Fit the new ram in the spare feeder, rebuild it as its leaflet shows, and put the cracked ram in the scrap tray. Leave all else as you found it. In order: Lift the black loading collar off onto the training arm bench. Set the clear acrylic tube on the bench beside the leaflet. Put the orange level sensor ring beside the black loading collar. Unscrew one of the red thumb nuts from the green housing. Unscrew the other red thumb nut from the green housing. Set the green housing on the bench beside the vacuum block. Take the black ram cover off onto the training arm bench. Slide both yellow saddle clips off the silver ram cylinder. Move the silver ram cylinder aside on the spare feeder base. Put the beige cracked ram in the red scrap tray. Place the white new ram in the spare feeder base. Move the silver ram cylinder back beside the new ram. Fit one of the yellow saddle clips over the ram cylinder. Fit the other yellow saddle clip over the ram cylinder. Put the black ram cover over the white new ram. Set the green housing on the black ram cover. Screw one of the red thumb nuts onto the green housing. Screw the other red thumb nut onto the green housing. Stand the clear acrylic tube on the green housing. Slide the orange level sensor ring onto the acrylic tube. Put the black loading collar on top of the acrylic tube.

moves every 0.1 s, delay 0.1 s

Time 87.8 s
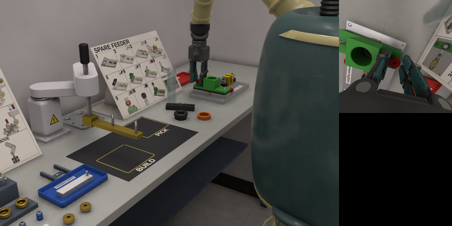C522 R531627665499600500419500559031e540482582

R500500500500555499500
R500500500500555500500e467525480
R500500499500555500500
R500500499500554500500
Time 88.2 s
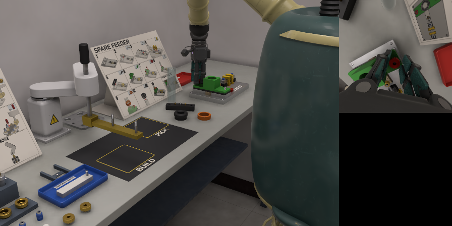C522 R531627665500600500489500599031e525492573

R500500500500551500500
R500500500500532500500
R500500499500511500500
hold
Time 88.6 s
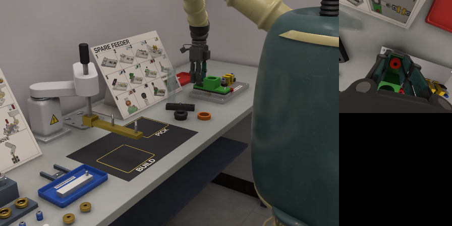C522 R531627665499600500555500584031e516500568

hold
R499500500500500500484
hold
hold
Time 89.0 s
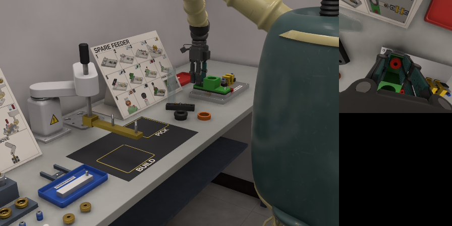C522 R531627664499600500556500583031e516500567

R500499499
R500499499500496500500e498501498
R500499499500477500500
R500499499500456500500
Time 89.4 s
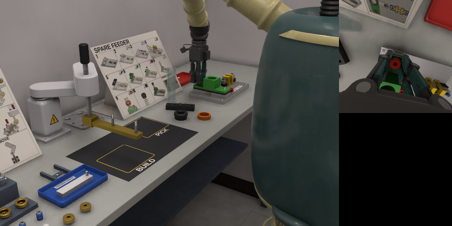C522 R531628665499600500554500584025e516501567

R501499500500446500500
R501499500500444500500
R500500500500445500500e530477519
R500500501499445501500
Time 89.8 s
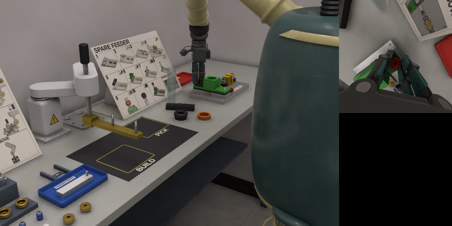C522 R531628664500600500483500599025e525491573

R500500501499445501500
R500500501499444501500e536481523
R500500502500444500500
R499500502500445500500
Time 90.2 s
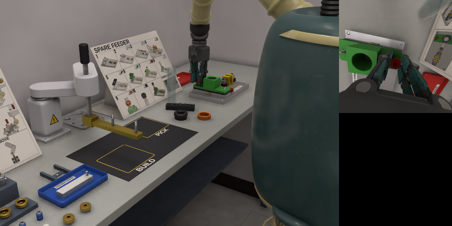C522 R531628664500600499416500554025e539482582

R499500502500445501500
R499500502500444501500
R499500502500444501500
R499500502500445501500
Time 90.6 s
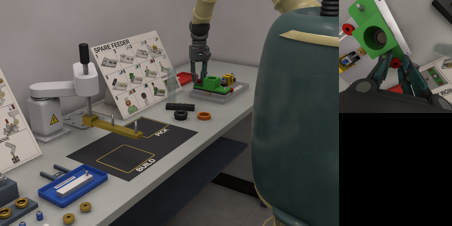C522 R532628664501600500403501474025e555477592

R499499502500445501500
R499499502499445501500
R499499501499445501500
R499499501500444501500
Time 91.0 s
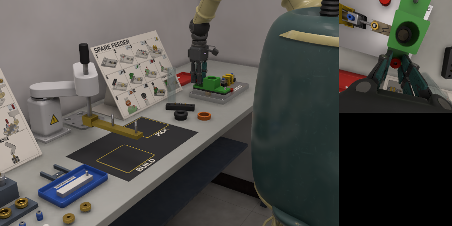C522 R532627664501600500454500411025e571475602

R498499501500444502500
R499500500499445501500e539507525
R499500500500445501500
R499500500500445501500
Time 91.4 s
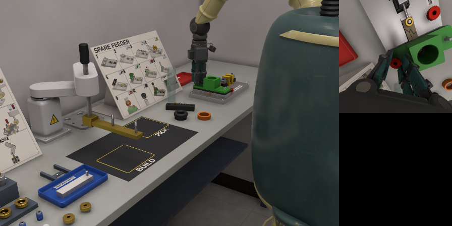C522 R532627664501600500536499407025e587477613

R499500500500445501500
R499500500500445501500
R499500500500445500500
R499499500500449500500
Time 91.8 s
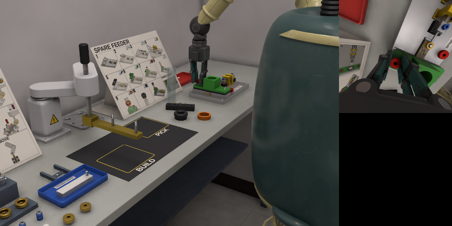C522 R532627664500600500593500464025e604483623

R499499500500468501500
R499499500500489501500
R499496499500498500500
R499493499
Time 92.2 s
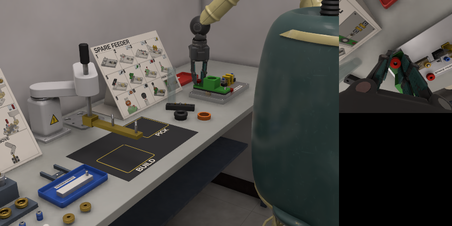C522 R532627664500600500599500512025e613488629

R499494499
hold
hold
hold
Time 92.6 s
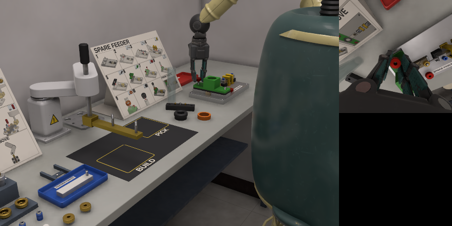C522 R531625664500600500599500513025e614488628

R500490500
R501478499
R504465499500502500500
R509459500500505500500
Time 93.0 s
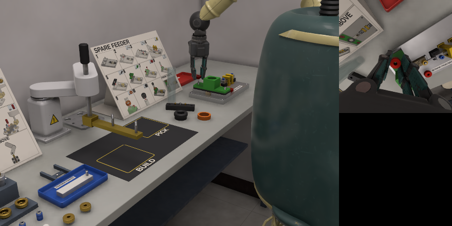C522 R531621665500600500599500513025e616486627

R524470503500512499500
R540488505500519499500
R547507506500522500500
R548519505500523500500
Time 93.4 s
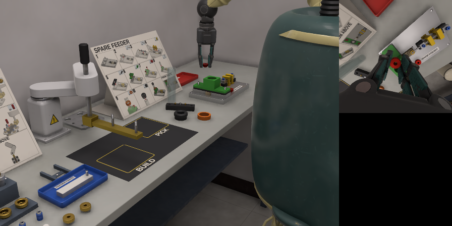C522 R541609666500600500600500495025e626479620

R546525504500523499500
R545526504500523499500
R544526503500521499500
R540527502500519499500
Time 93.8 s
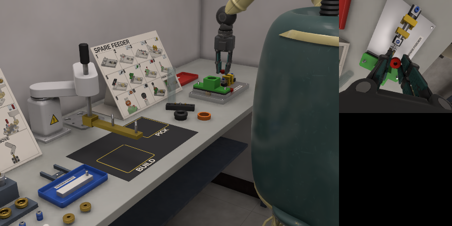C522 R561619668499600500592501462025e631477618

R525530501500513499500
R510532501
R502525501
R500515500
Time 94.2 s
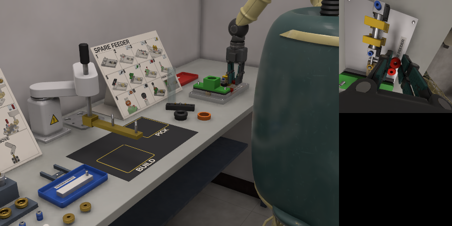C522 R573632669500600500583500445025e629480621

R500506499
hold
hold
R499499500500501500500
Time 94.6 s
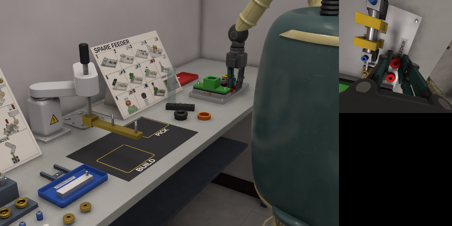C522 R573636669500600500584500445025e627482623

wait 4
R500499499
hold
hold
R500499499500500500515
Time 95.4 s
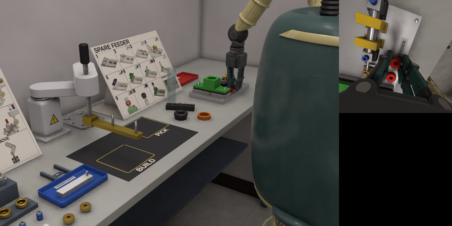C522 R573636669500600500583500444025e627482623

R500499499500500500513
hold
hold
R499498500
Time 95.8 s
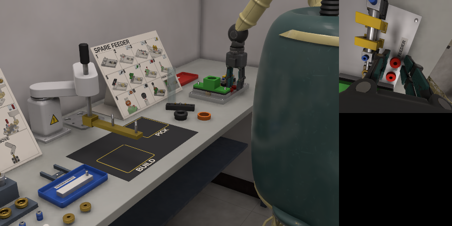C522 R573636669500600500583500444038e627482623

R499489500
R500478499
R499463498500501500500
R496454496500506500500
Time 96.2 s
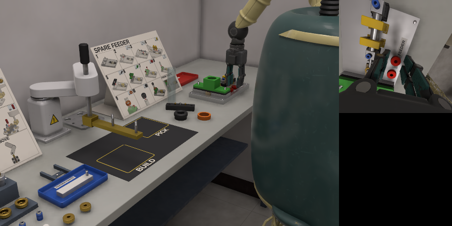C522 R573630669500600500583500444038e631477618

R487451493500519500500
R477456488500533500534
R469469486500544499500
R466482484500551499500
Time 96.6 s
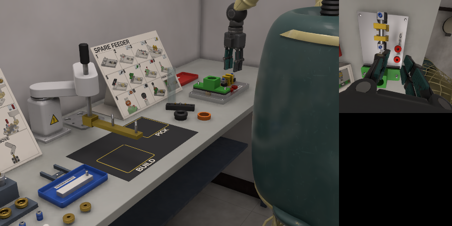C522 R568612666500600500565500424039e627468607

R466489484500554500500
R468492483499554500500
R469503483499552501500
R471517485500547501500
